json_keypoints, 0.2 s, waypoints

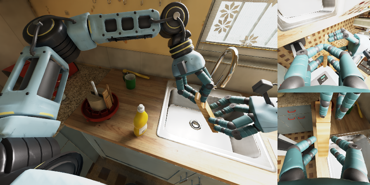R 396 -92 1204, 1 71 -70, 100 0 1, 36, tips 19 -26 131, 19 26 131, -19 26 131, -19 -26 131. L 414 -23 1248, -20 -59 -78, 0 -80 61, 0, tips 19 4 129, 19 -6 130, -19 -5 130, -19 14 131. Base. Head 27 45. Camera 127 36 1494, 63 32 -71, 45 -89 0
{"right": {"points": [395.3, -177.9, 1288.5, 368.3, -92.4, 1204.1, 424.0, -92.3, 1204.8], "thumb": [18.6, -26.0, 130.7], "index": [18.6, 25.9, 130.6], "middle": [-18.6, 25.9, 130.7], "ring": [-18.6, -25.8, 130.9]}, "left": {"points": [438.3, 48.5, 1341.3, 414.1, -30.6, 1253.9, 414.1, -14.7, 1241.7], "thumb": [18.9, 3.6, 129.4], "index": [18.6, -5.8, 130.2], "middle": [-18.6, -5.3, 130.1], "ring": [-18.6, 14.2, 130.6]}, "base": [0.0, 0.0, 0.000], "head": [0.465, 0.785]}

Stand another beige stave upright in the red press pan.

{"right": {"points": [393.2, -198.9, 1306.4, 356.7, -115.1, 1220.3, 431.2, -114.8, 1221.2], "thumb": [18.5, -35.0, 130.7], "index": [18.6, 34.9, 130.6], "middle": [-18.6, 34.9, 130.7], "ring": [-18.6, -36.5, 131.0]}, "left": {"points": [438.3, 48.3, 1341.7, 414.0, -30.8, 1254.2, 414.1, -14.9, 1242.1], "thumb": [18.8, -16.8, 115.9], "index": [18.6, 26.3, 105.8], "middle": [-18.6, 25.8, 105.8], "ring": [-18.6, -20.1, 108.1]}, "base": [0.0, -0.2, 0.000]}
